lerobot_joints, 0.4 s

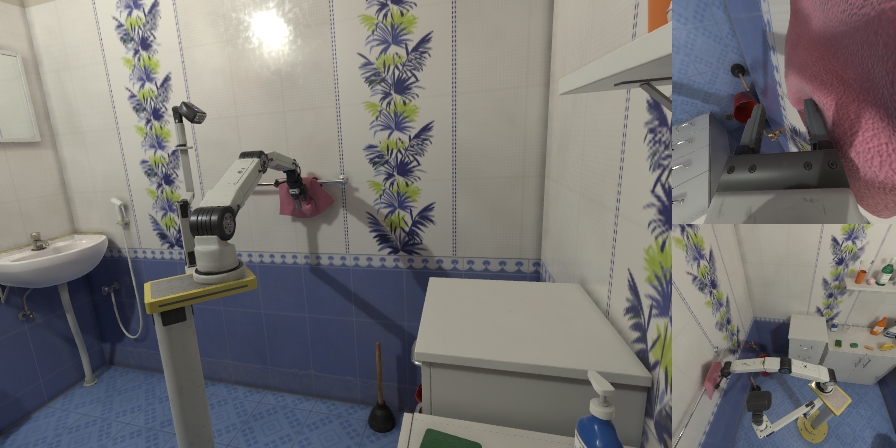R joints -51 59 42 -4 52 97, 571 546 368, 33 32 -89, 63 63 46, 44. Camera -26 -993 625, 43 88 -22, 89 -46 -7
{"j1.pos": -50.6, "j2.pos": 59.3, "j3.pos": 41.8, "j4.pos": -3.8, "j5.pos": 52.0, "j6.pos": 97.3, "grip.pos": 65}

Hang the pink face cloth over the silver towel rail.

{"j1.pos": -50.9, "j2.pos": 50.1, "j3.pos": 57.8, "j4.pos": -4.4, "j5.pos": 45.2, "j6.pos": 98.4, "grip.pos": 65}
